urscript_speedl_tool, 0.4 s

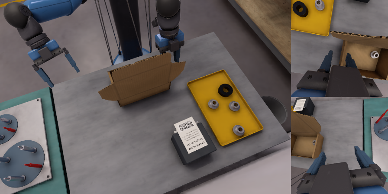R -322 554 339, 38 76 -52, -81 0 -58, 94. L 77 600 424, 10 95 -29, -93 -1 -36, 44. Base. Camera 724, -4 91 41, 100 4 0

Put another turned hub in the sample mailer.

speedl(in_tool([0.000, 0.000, 0.000, 0.00, 0.00, 0.00]), a=5) # right
rq_move(0) # right
speedl(in_tool([0.029, -0.219, 0.002, 0.00, 0.00, 0.00]), a=5) # left
rq_move(136) # left
set_base([0.000, 0.000, 0.000])
